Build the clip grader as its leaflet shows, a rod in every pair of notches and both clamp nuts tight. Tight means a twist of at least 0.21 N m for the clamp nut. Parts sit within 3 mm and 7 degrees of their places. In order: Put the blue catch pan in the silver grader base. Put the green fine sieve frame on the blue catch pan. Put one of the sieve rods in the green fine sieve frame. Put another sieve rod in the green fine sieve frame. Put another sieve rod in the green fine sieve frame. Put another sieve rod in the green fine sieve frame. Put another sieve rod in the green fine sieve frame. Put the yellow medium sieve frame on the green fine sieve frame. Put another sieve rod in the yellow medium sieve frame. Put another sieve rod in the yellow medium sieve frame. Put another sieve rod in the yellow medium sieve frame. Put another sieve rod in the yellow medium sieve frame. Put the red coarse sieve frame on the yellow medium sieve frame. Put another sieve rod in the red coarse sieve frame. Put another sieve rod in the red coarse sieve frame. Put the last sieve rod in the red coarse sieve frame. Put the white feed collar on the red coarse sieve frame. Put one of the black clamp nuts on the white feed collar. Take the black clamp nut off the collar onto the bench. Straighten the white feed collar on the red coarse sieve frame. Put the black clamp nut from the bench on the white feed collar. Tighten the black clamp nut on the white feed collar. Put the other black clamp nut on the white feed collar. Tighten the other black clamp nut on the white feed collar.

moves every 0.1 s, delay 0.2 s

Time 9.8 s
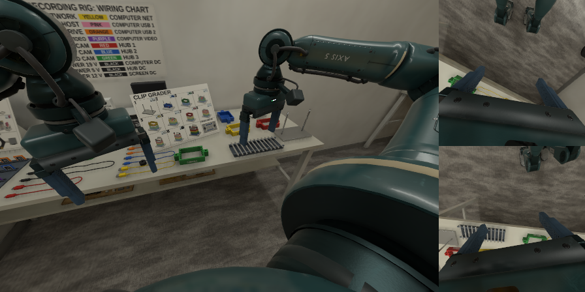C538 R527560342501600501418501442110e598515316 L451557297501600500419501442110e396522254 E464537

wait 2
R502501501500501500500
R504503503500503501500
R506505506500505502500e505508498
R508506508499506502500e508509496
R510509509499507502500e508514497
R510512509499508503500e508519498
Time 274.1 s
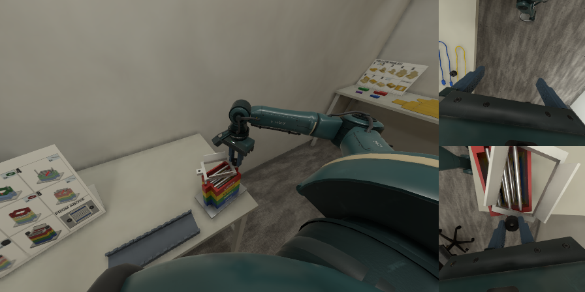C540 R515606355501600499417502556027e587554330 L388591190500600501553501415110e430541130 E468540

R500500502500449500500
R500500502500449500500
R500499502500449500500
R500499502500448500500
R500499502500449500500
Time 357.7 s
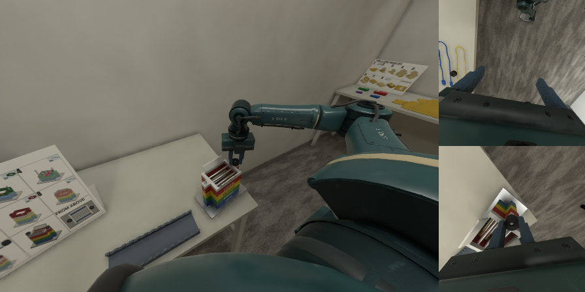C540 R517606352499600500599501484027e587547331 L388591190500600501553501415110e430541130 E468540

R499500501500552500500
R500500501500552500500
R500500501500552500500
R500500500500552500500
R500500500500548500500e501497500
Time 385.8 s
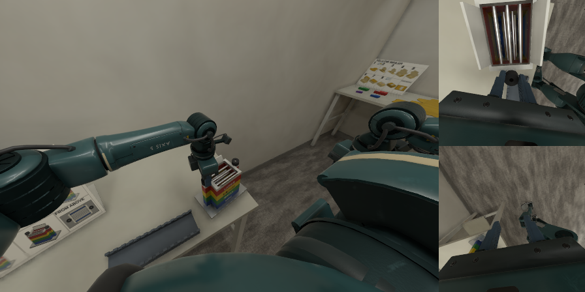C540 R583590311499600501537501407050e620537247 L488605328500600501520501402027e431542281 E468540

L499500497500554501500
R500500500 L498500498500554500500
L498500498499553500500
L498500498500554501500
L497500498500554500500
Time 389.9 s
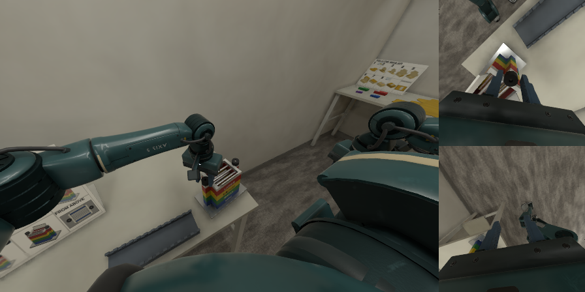C540 R583590311499600501537501407050e620537248 L486606330500600500400500508037e430542281 E468540

L501500500500448500500
L501501501500448499500
L501500502500448499500
L500500502500448500500
L500500501500448500500
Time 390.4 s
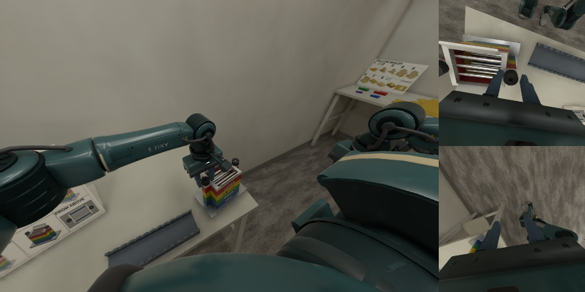C540 R583590311499600501537501407050e620537248 L486606329501600500430501428037e431542281 E468540

L500500500500448500500
L500500500500447500500
L500500500500448500500
L500500500500449500500
L499500499500448500500
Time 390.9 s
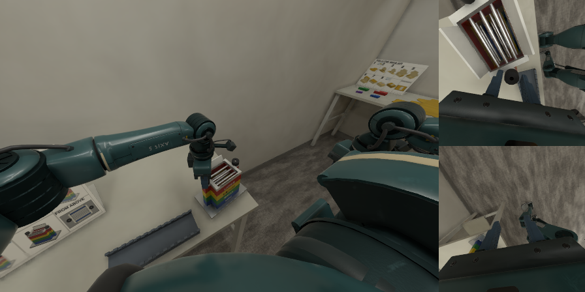C540 R583590311499600501537501407050e620537248 L487606328500600501521501402037e431542281 E468540

L499500500500448500500
L500500500500448500500
L500500500500448500500
L500500500500449500500
L499500500500448500500
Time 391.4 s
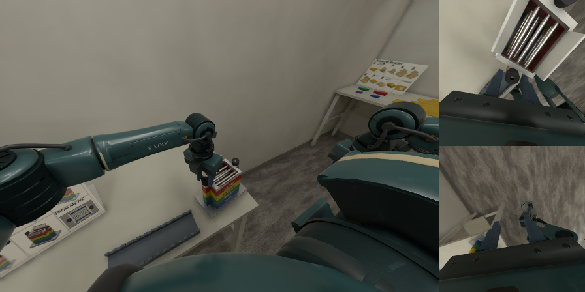C540 R583590311499600501537501407050e620537248 L489606328500600500593500464037e431541281 E468540

L499500500500447501500
L500500500500448501500e500503499
L501500500500449500500
L500501500500449500500
L500500500500448500500
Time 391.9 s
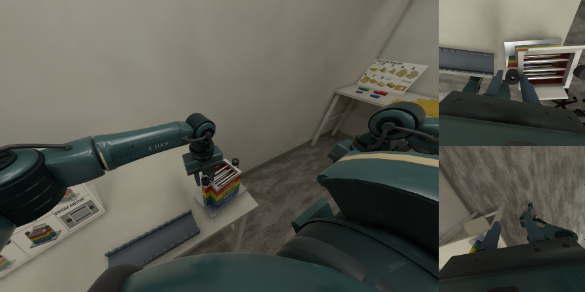C540 R583591311499600501537501407050e620537248 L490606330499600500582501557037e431542281 E468540

L500500500500448500500
L500500500500449500500
L500500500500453500500
L500500500500472500500
hold
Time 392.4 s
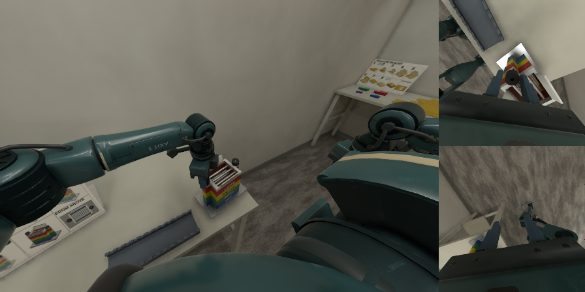C540 R583591311499600501537501407050e620537248 L489606331500600499501501600037e431541281 E468540

L500500500500499500500
hold
hold
L500500500500500500487
hold
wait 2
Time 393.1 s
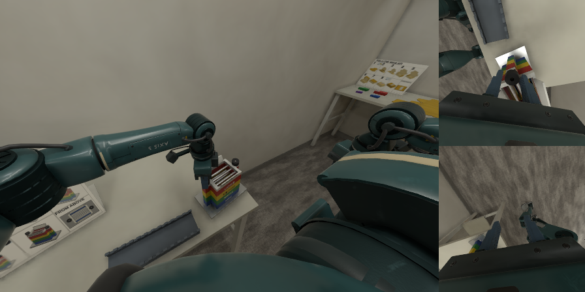C540 R583591311499600501537501407050e620537248 L488606331500600499493501600032e431541281 E468540

L500500499500505500500
L500500499500524500496
L500500499500543500500
L500500499500551500500
L500500499500553500500
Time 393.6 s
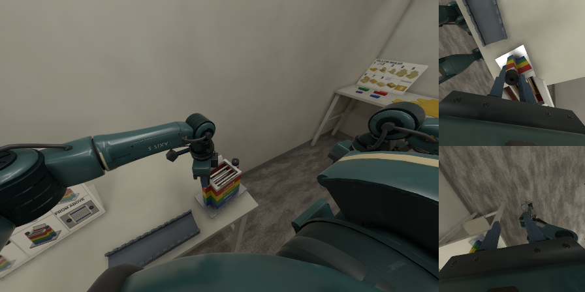C540 R583591311499600501537501407050e620537248 L489606331500600499517501599027e431541281 E468540

L500500498500552500500
L500500498500553500500
L500500498500553500500
L500500498500553500500
L500500498500553500500
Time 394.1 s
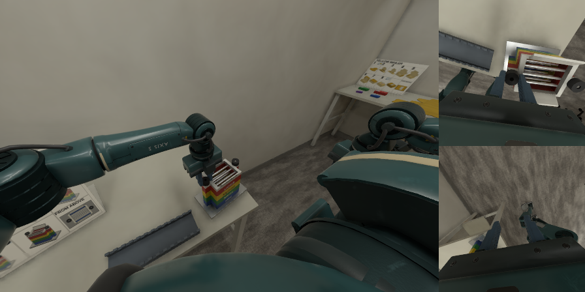C540 R583591311499600501537501407050e620537247 L490606330499600500591500541027e431542281 E468540

L499500498499553501500
L499500498499552501500
L499500498500552501500
L499500498500553500500
L498500498500553501500
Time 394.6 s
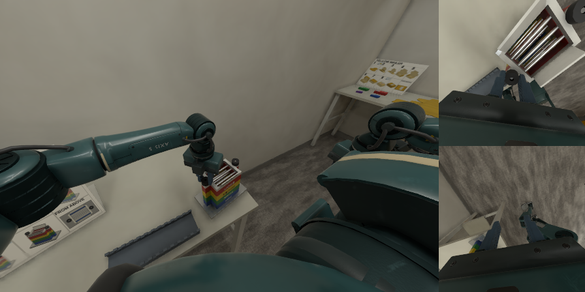C540 R583591311499600501537501407050e620537247 L489606328500600501585501447027e431542281 E468540

L498500499500554501500
L498500499499553501500
L498500499500553501500
L498500499500553501500
L498500499500553501500
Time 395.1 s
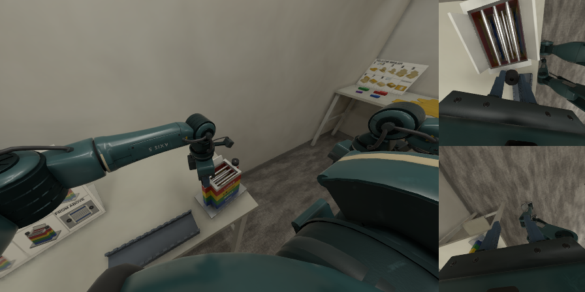C540 R583591311499600501537501407050e620537248 L487606328501600501493501400027e431542281 E468540

L498499500500552501500
L498499500500552501500
L498499500500553501500
L498499500500553501500
L499499500500553501500
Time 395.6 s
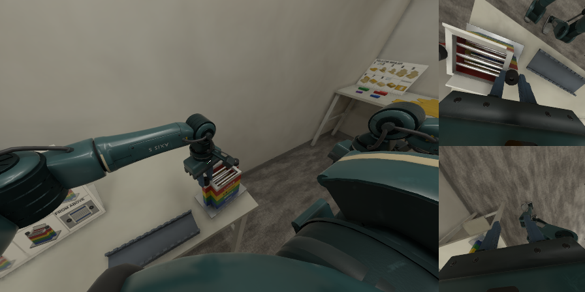C540 R583591311499600501537501407050e620537248 L486606329501600501418501442027e431542281 E468540

L499499500500553501500
L499500500500552500500
L499500500500552500500
L499500500500548501500
L500500500500529500500
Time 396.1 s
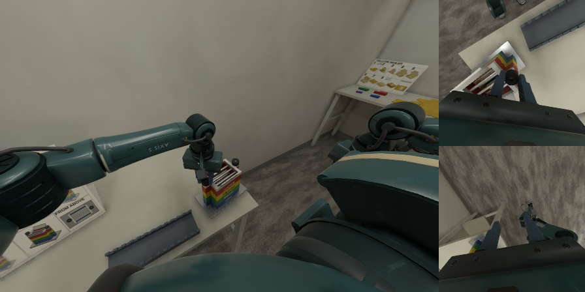C540 R583591311499600501537501407050e620537248 L486606331501600499407501536027e431543281 E468540

hold
hold
hold
hold
hold
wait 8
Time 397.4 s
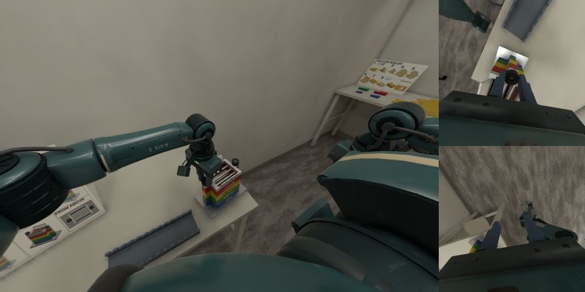C540 R583591311499600501537501407050e620537248 L487606331501600499425501566027e431543281 E468540

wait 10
L501500499500500500514
L501500499500500500510
hold
hold
hold
L499500501500485500500
L500500501500463500500
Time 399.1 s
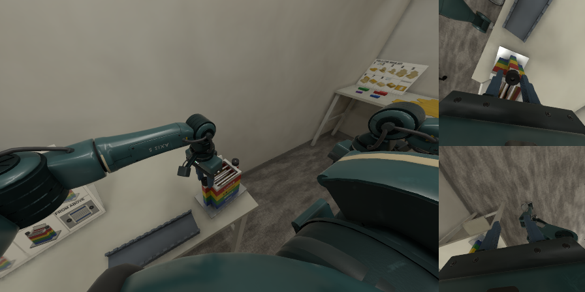C540 R583591311499600501537501407050e620537248 L487606331501600499425501566037e431543281 E468540

L500500500500451500500
L500500499500449500500
L500500500500448500500
L500500500500448500500
L500500500500448500500
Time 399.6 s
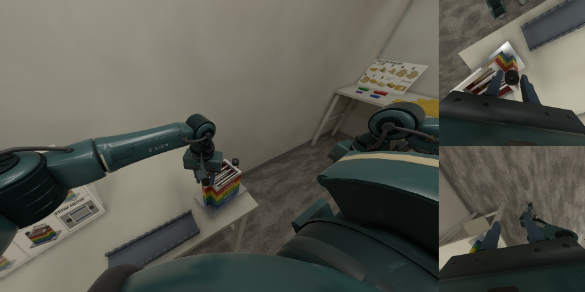C540 R583591311499600501537501407050e620537248 L486606330501600500400501497037e431542281 E468540

L500500500500448500500
L500500501500447500500
L500500500500449500500
L500500500500449500500
L500500500500448500500
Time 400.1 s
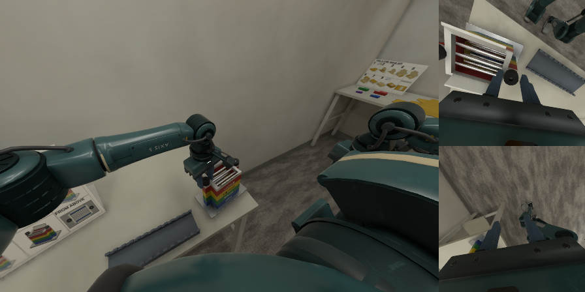C540 R583591311499600501537501407050e620537248 L486606328501600501447501415037e431542281 E468540

L500500500500448500500
L500500500500447500500
L500500500500449500500
L500500500500448500500
L500500500500448500500
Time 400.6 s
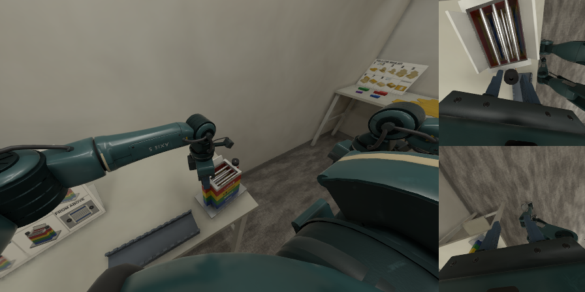C540 R583591311499600501537501407050e620537248 L488606327500600501541501409037e431542281 E468540

L500500500500448500500
L500500500500448500500e500503500
L500500500500447500500
L500500500500447500500
L500500500500448500500
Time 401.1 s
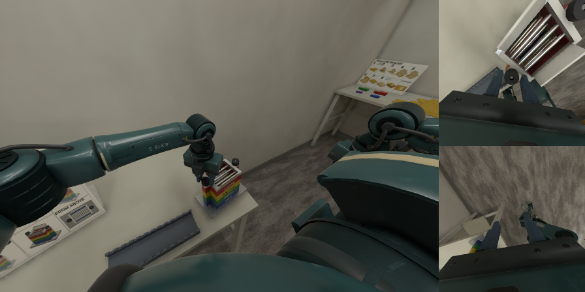C540 R583591311499600501537501407050e620537248 L490606328499600500599501483037e431542281 E468540

L500500500500448500500
L500500500500448500500
L500500500500448500500
L500500500500448500500
L500500500500448500500
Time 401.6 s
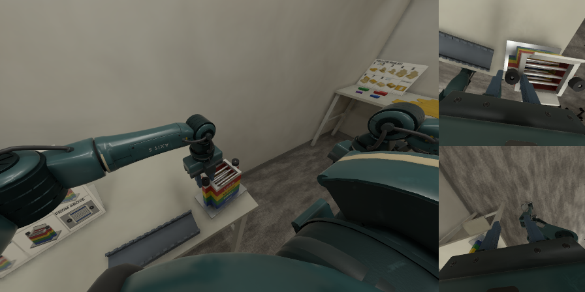C540 R583591311499600501537501407050e620537248 L490606330500600500561500579037e431542281 E468540

L500500500500449500500
L500500500500464500500
L501500500500485500500
hold
L500500500
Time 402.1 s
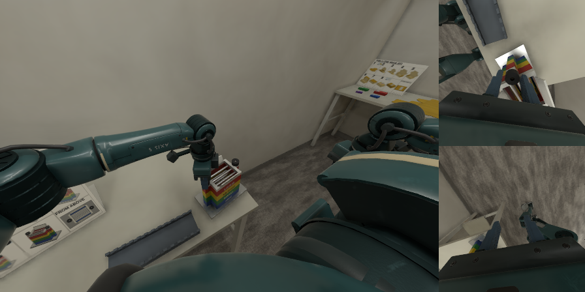C540 R583591311499600501537501407050e620537248 L489606331500600500494500600037e431541281 E468540

hold
hold
L500500500500500500487
hold
hold
hold
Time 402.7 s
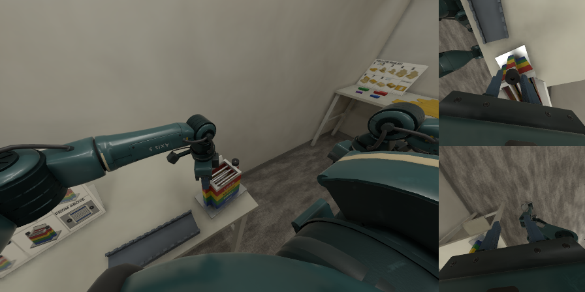C540 R583591311499600501537501407050e620537248 L489606331500600500494500600029e431541281 E468540

L500500499499506500500
L500501499499526500500
L500501499500544500496
L500501499500551500500
L500501499500552500500
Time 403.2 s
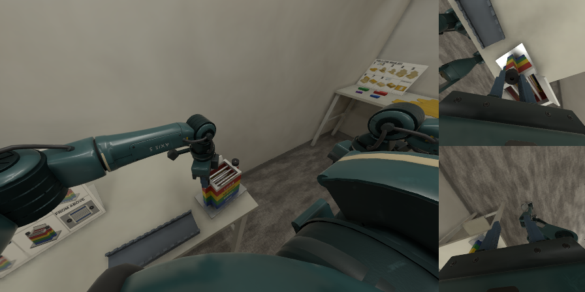C540 R583591311499600501537501407050e620537248 L490606331500600500529500596027e431541281 E468540

L500500499500552500500
L500500499500552501500
L500500500500552501500
L500500500500552500500
L500500500500552500500
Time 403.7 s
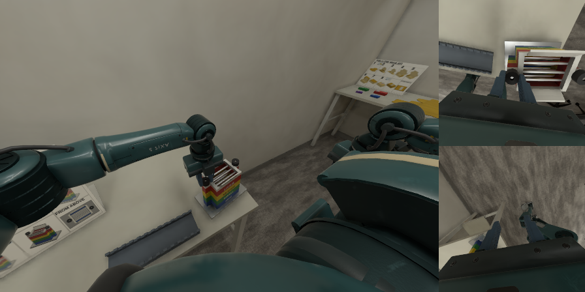C540 R583591311499600501537501407050e620537248 L490606329499600500598501520027e431542281 E468540

L500500500500552500500
L500500500500552500500
L501500500500552500500
L501500500500552501500
L501500500500553501500
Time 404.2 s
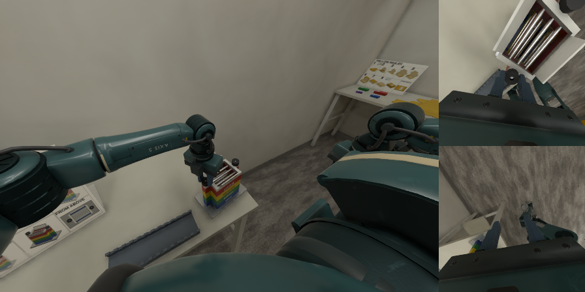C540 R583591311499600501537501407050e621537248 L489607328500600501571501429027e431542281 E468540

L501500500500553500500
L501500500500552500500
L501500499500552500500
L501500499500553500500
L501500499500552500500
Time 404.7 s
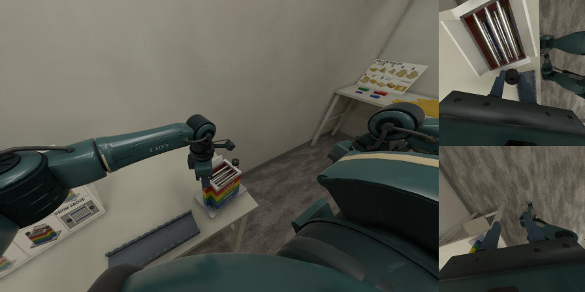C540 R583591311499600501537501407050e621537248 L487607328500600501490501401027e431542281 E468540

L501500499500552500500
L501500499500552500500
L501500498500553500500
L500500498500552500500
L500500498499551500500
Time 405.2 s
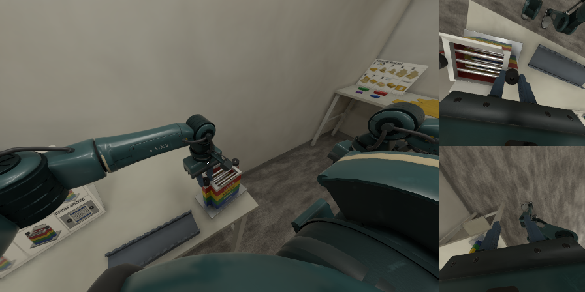C540 R583591311499600501537501407050e620537247 L486607330501600501411501454027e431542281 E468540

L500500498499552501500
L500500498499552501500
L500500498499552501500
L500500498500546500500
L500500498500527500500
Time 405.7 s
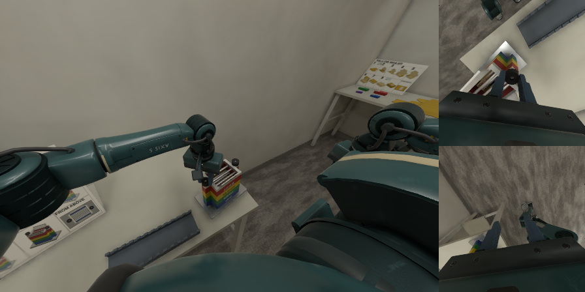C540 R583591311499600501537501407050e620537247 L487607331501600500412501547027e431543281 E468540

hold
hold
hold
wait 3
L499500498499500501514
L499500498499500501510
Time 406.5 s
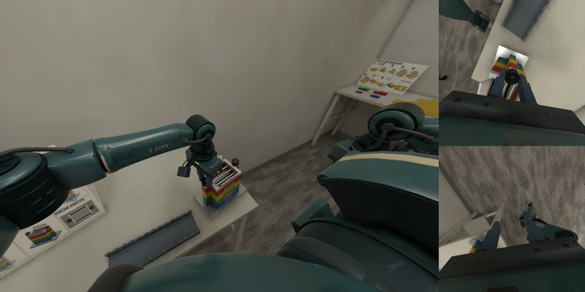C540 R583591311499600501537501407050e620537247 L487607332501600500425501567027e431543281 E468540

L500500500500499500500
hold
L500500500500499500500
L499500500500484500500
L499500500500463500500
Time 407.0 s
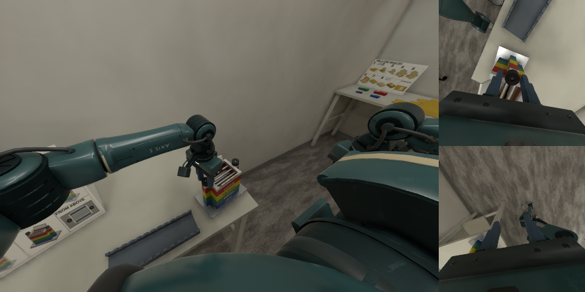C540 R583591311499600501537501407050e620537248 L487607331501600499423501564037e431543281 E468540

L500500500500451500500
L500500500500449500500
L501500500500448500500
L500500500500448500500
L500500500500448500500
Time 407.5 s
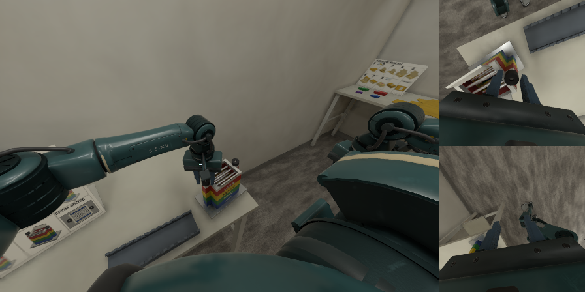C540 R583591311499600501537501407050e620537248 L486607330501600500403501478037e431543281 E468540

L500500500500449500500
L500500500500448500500
L500500500500448500500
L500500500500448500500
L500500501500448500500
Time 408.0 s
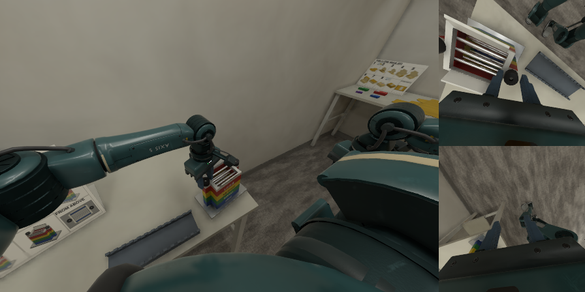C540 R583591311499600501537501407050e620537248 L486607328501600501455501411037e431542281 E468540

L500500501500448500500
L500500500500448500500
L500500499500448500500e498503499
L500500500500448500500
L500500500500448500500
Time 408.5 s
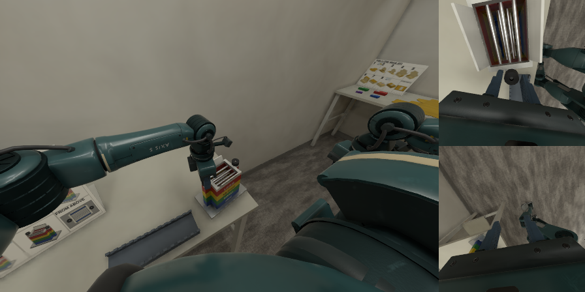C540 R583591311499600501537501407050e620537248 L488607327500600501549501413037e431542281 E468540

L500500500500449500500
L500500500500448500500
L500500500500448500500
L501500500500448500500
L500500500500448500500
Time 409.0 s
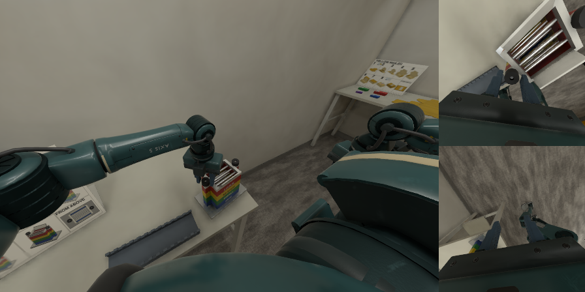C540 R583591311499600501537501407050e620537248 L490607328499600500600501492037e431543281 E468540

L500500500500448500500
L500501500500448500500
L500501500500448500500
L500500500500448500500
L500500500500448500500
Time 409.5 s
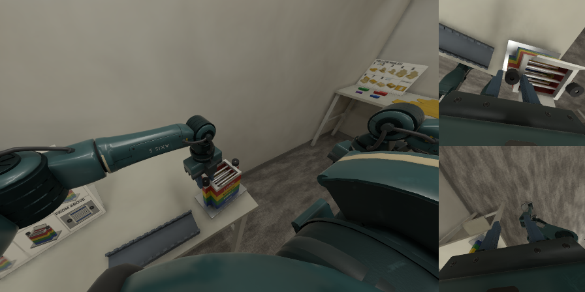C540 R583591311499600501537501407050e620537248 L490607330500600500562500579037e431542281 E468540

L500500500500449500500
L500500500499464500500
L500499500499484500500
hold
hold
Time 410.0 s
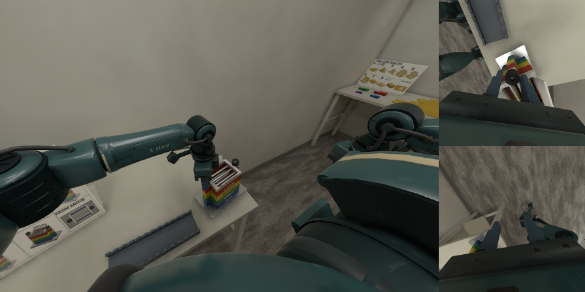C540 R583591311499600501537501407050e620537248 L489607331500600499494501600037e431542281 E468540

L500500500500500500487
hold
hold
hold
L500500499500501500500
